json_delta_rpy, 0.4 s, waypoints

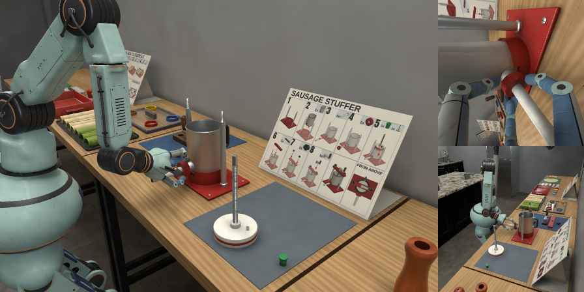R 323 -243 81, 86 23 -46, -51 42 -75, 52, tips 0 -30 144, 32 17 146, -30 17 146. Base. Camera -178 -1087 566, 56 73 -40, 78 -62 -3

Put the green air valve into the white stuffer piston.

{"arm": {"position": {"x": -30.3, "y": -17.1, "z": 43.6}, "rotation": {"roll": -3.6, "pitch": 4.7, "yaw": 7.4}, "grip": 0.33, "thumb": {"thumb_x": 0.0, "thumb_y": 0.8, "thumb_z": 2.1}, "index": {"index_x": -4.7, "index_y": -1.4, "index_z": 0.9}, "middle": {"middle_x": 4.0, "middle_y": -2.0, "middle_z": 0.0}}}
